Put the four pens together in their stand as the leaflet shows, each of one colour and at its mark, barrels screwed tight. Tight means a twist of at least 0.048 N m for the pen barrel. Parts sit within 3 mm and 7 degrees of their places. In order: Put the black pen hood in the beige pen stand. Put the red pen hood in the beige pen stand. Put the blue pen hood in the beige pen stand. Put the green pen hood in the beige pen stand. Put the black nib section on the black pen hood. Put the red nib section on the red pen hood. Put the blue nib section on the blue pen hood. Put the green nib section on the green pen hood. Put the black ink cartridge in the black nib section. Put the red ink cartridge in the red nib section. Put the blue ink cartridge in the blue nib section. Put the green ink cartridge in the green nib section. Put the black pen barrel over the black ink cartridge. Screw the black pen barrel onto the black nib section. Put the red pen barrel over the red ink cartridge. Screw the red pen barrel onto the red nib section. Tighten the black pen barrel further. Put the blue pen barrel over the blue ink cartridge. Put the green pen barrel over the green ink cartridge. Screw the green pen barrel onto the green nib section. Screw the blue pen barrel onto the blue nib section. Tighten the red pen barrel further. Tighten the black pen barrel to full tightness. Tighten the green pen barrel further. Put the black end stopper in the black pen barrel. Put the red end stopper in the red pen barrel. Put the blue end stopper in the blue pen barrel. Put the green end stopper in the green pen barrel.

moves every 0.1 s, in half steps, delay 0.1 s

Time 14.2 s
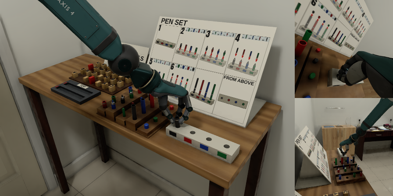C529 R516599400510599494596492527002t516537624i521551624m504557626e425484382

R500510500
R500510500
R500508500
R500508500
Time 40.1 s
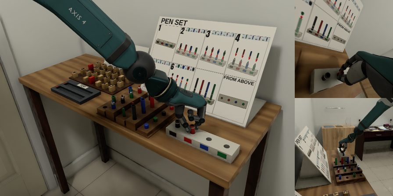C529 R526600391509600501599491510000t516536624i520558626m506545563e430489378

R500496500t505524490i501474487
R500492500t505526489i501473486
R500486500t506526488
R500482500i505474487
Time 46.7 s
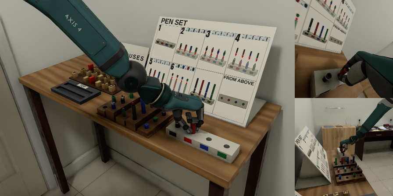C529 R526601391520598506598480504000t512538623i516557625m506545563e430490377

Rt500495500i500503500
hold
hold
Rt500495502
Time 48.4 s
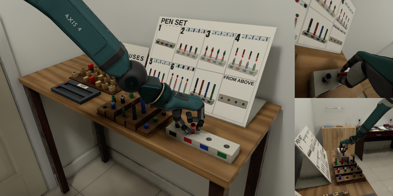C529 R526601391520598506598480504005t512533623i516560625m506545563e430490377

hold
Rt499493501
hold
Rt499494501
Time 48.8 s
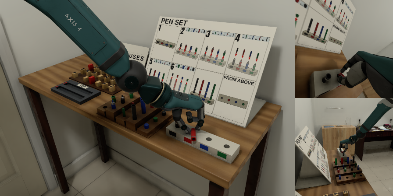C529 R526601391520598506598480504005t512532623i516560625m506545563e430490377

R497504499
R499502498
R499500498
R501498497t499495501
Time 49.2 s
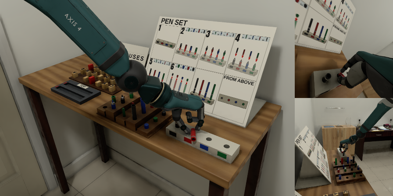C529 R526601391519598506598480504007t512531623i516560625m506545563e430489377

R500496496t499497501
R500496496
Rt500501500
Rt502503499i500502500m500500502
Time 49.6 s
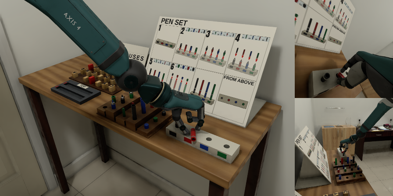C529 R526600390519598506598480504009t511528624i516560625m506545563e429489377

Rt502502500i499503501m500499507
Rt503501500m500499505
Rm500498505
Rm500498504
hold
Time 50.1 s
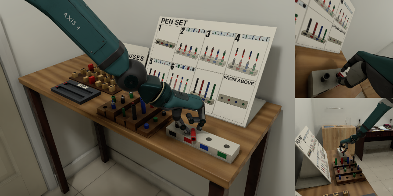C529 R526600390519598506598480504008t514530624i515564626m507543569e429489377

Rm500500502
Rt501497500i500503499m500501502
R499500498503502501500
R498500496505506502500i500503500
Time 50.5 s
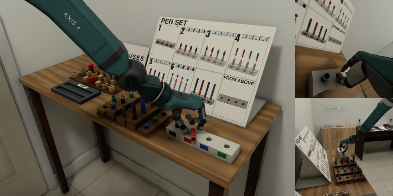C529 R526600390519598506598480504010t515529624i515565625m507542573e429489377

R499500494509510505500m500501501
R500502491510512506500
R499502489512514507500
R499502489513516509500
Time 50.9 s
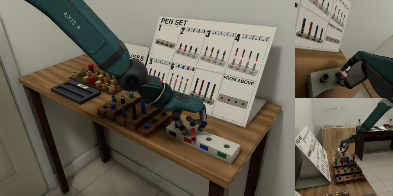C529 R526601389517598511599484496013t515527624i515567625m507543574e429489376

R499500489513516509500
R497502490512516507500
R497502490512516507500
R498502492510514506500
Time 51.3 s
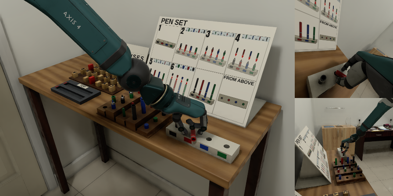C529 R525601387512597518598491483013t515527624i515567625m507543574e430489375

R499500494506510504500
R500500496504506503500
hold
hold
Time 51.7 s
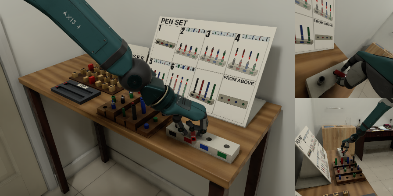C529 R525601386511597522597495476013t515527624i515567625m507543574e430489375

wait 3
R499502498
R498504496
hold
hold
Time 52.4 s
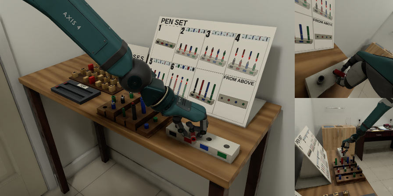C529 R525602386511597522597495476013t515527624i515567625m507543574e430489374

Rt500504500i500495500
hold
Ri500494500
Rt500503500i501494500
Rt500503500i501494500
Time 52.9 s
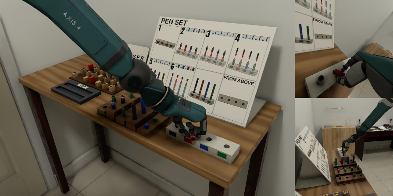C529 R525602386511597522597495476007t516531624i515562626m507543574e430489374

Ri501494500
Rt500499500i500498499
Rt500503499i501495498
Rt500509498i501492497m500500497
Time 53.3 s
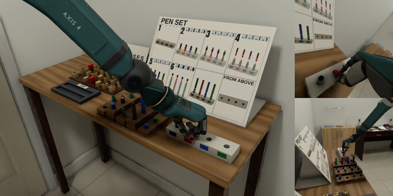C529 R525602386511597522597495476004t516532624i516557626m507543574e430489374

Rt501512496i502490496
Rm500500497
Rt501511497i501490497m500500497
Ri501490497m500500497
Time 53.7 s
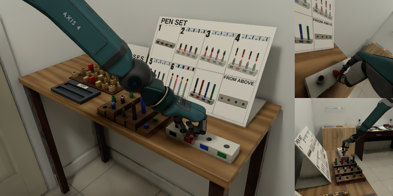C529 R525602386511597522597495476001t516533624i517556625m507543571e430489374

Rm500500497
Rm500500497
hold
Rm500500497
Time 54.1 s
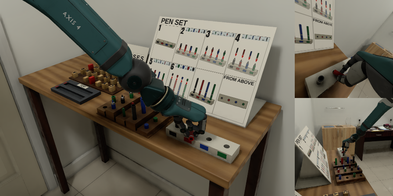C529 R525601386511597522597495476001t516534624i516556625m507544567e430489374

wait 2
R500498500m500501498
R500494500
R500488500
R500484500
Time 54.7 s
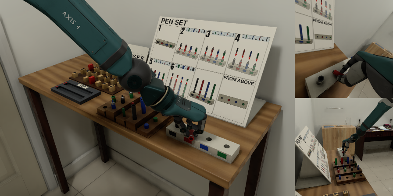C529 R525601386511597522597495476001t516534624i516556625m507545563e430489374

R501486502496496500500
R501488502492490502500
R502490504488486503500
R502490504488484503500
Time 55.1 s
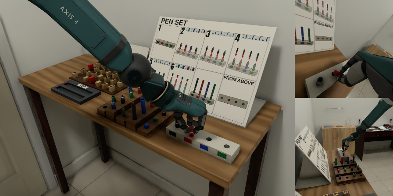C529 R525598386510598520598494480001t516534624i516556625m507545563e428487374

R502492504486482503500
R501492506486480503500
R499494507483480502500
R499494507483478502500
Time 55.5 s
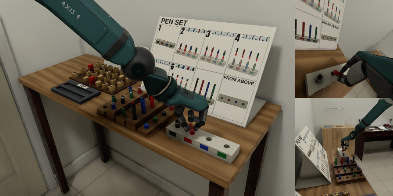C529 R525597386506599511600495492001t516534624i516556625m507545563e428487375

R501492506482476500500
R502492508480474501500
R502494508480474501500
R500496509479472499500
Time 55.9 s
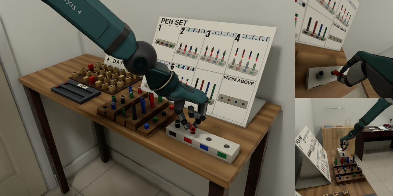C529 R525595387505600499599496510001t516534624i516556625m507545563e428486376

R500496509480472496500
R500496509480472496500
R500496509479472494500
R500496509479472494500
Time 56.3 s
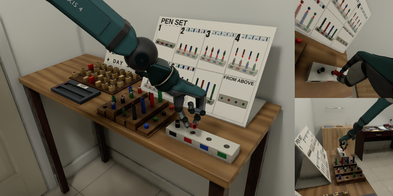C529 R525594388508599485595497530001t516534624i516556625m507545563e427486377

R497496508479472493500
R495498509480474492500
R497498508482476491500
R497498508482476491500t502511497
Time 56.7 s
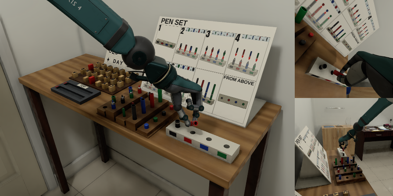C529 R525593390517595473587498549001t516534624i516556625m507545563e426485379

R499498507482478491500
R499498507484480490500
R498500505486482489500
R495500504486482489500
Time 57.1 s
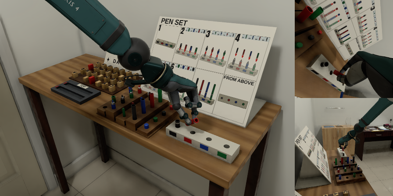C529 R525593391529589465578499562001t516534624i516556625m507545563e426485380

R497500504486484489500
R497500504488486488500
R499500503490488489500
R496500502491490491500
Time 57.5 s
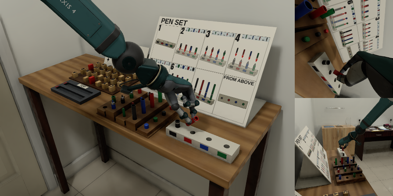C529 R525593391540583460570500571001t516534624i516556625m507545563e425484380

R498500501491490491500
R499500503492492493500
R499502503
hold
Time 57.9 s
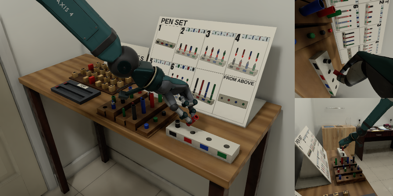C529 R525592392548577458565500576001t516534624i516556625m507545563e425484381

hold
hold
hold
R500500500497496495500
R498502501494494492500
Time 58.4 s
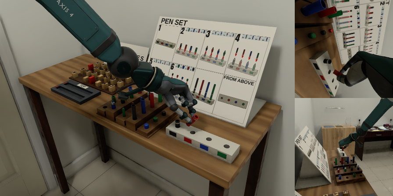C529 R525592392549577458565500576001t516534624i516556625m507545563e425484381

R497504499492492488500
R497504499491492486500
R497504499490492485500
R496504502489490483500
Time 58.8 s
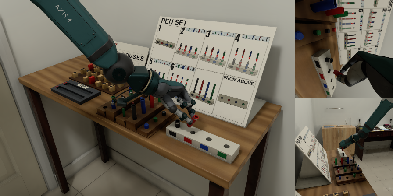C529 R525593392558569457561499579001t516534624i516556625m507545563e425485381

R496506502489490481500
R496508502488492479500
R497510499489492478500
R497510499489494478500
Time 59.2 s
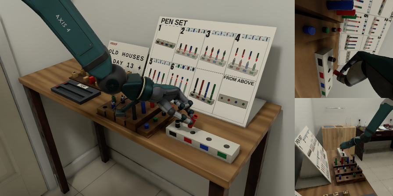C529 R525594392571555456555497584001t516534624i516556625m507545563e428488382

R498510501490494480500
R498510501490494480500
R498510501490494480500
R498510501490496480500
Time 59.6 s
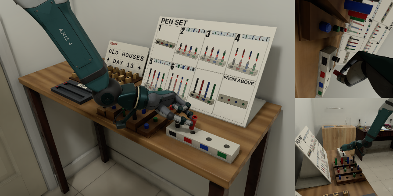C529 R525595392578543456551496586001t516534624i516556625m507545563e430491383

R498510501491496482500
R498508501492496484500
R498506501493498486500
R501504502496498487500
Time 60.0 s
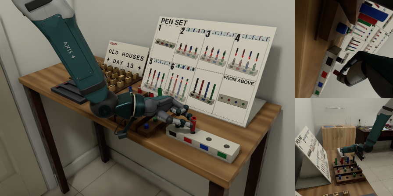C529 R525596393584531456548495588001t516535624i516556625m507545563e433496384

hold
R500500500
hold
hold
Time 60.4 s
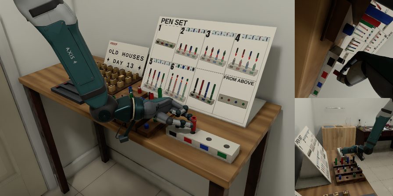C529 R525597393586526456547494588001t516535624i516556625m507545563e435499384

hold
R500502500
R500504500
R500506500
R500506500
R499508498
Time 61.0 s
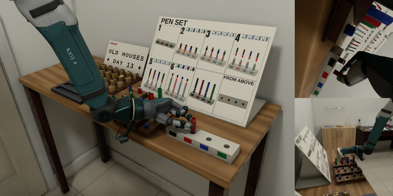C529 R525597393586526456547494588001t516535624i516556625m507545563e435499384

R500508500
R502508499
R502506499
R500506500
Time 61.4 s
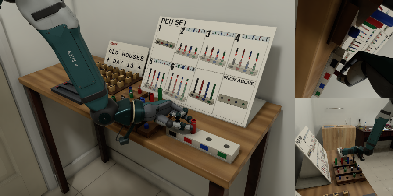C529 R525599393586526456547494588001t516535624i516556625m507545563e436500384

R500500500
hold
hold
hold
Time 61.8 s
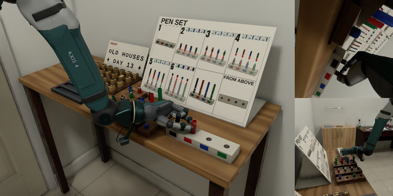C529 R525599392586526456547494588001t516535624i516556625m507545563e436501384

hold
hold
hold
hold
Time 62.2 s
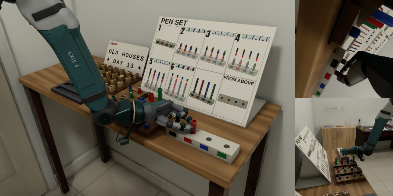C529 R525599392586526456547494588001t516535624i516556625m507545563e436501384

R500502500
hold
R500502500
R500502500
R500504500
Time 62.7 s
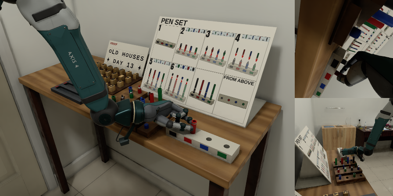C529 R525599392586526456547494588001t516535624i516556625m507545563e436501384

hold
R500502500
hold
hold
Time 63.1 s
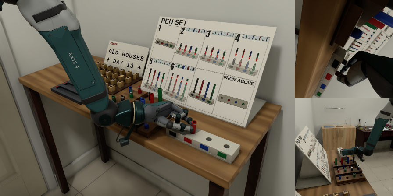C529 R525600393586526456547494588001t516535624i516556625m507545563e436501384

hold
R500502500
R500504500
R500506500
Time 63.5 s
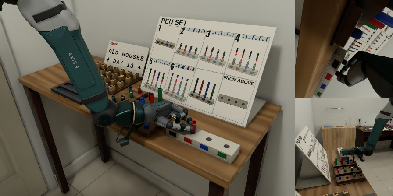C529 R525600393586526456547494588001t516535624i516556625m507545563e436501384

R500506500
R500508500
R502500499
Rt501510497
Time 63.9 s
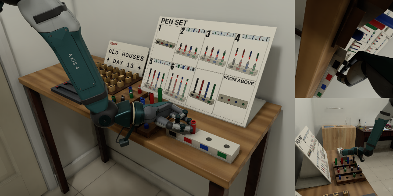C529 R525601393586526456547494588000t516538623i517553624m507545563e437502384

Rt500502499i500499500m500500501
Rt499500500i500498500m500500502
Rm500500503
Rm500499503
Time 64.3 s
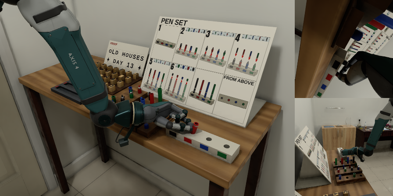C529 R525600393586526456547494588000t516539623i517552624m507545564e436502384

R500500500
Rt500502500i501497499
R502500499
Rt500503499m500500501
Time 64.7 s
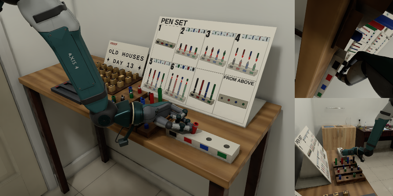C529 R524600393586526456547494588000t516539623i517551624m507544567e436501384

R500500500i500496499
hold
hold
hold
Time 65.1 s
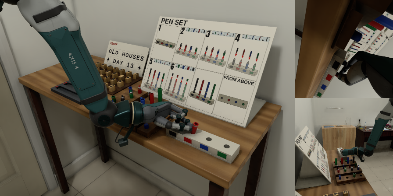C529 R524600393586526456547494588000t516539623i517550625m507544567e436501384

R500500500
hold
hold
hold
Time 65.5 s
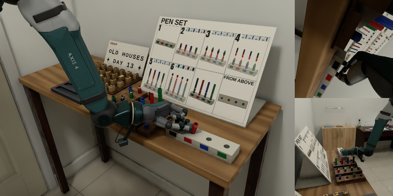C529 R524600393586526456547494588000t516539623i517550625m507544568e436501385

hold
Rt499501500i500499499m500500501
Rt499496501i499506501m499500503
Rt499490501i498514501m499500506
Rt499489501i498515501
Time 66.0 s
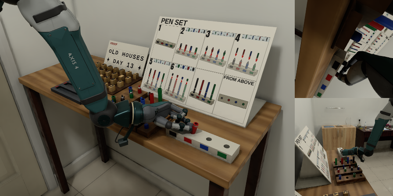C529 R524600393586526456547494588000t515537624i516553625m506543570e436501385

Rm500500502
Rm500500501
Ri500502500
hold
hold
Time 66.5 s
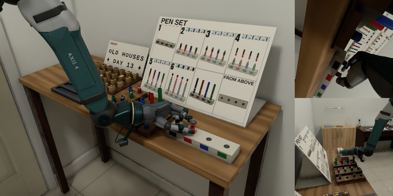C529 R524600393586526456547494588013t515527624i515566625m506544574e436501384

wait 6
R504496498t501498500i500502500
R505492497
R505488497
R502484499
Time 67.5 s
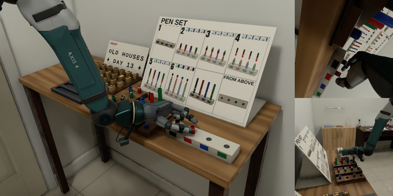C529 R525599393586526456547494588015t515525624i515568625m506544574e436501384

R502478499502500504500
R500474500504502509500
R499472498506502513500
R499472498507502514500
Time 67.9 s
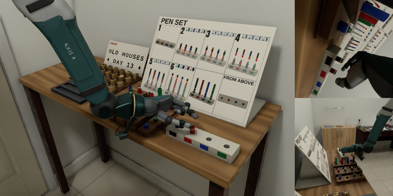C529 R525595393584530456548494587016t516525624i515568625m506544574e434497384

R502470499509504518500
R502466499510504520500
R502466499511506522500
R502468499512506521500
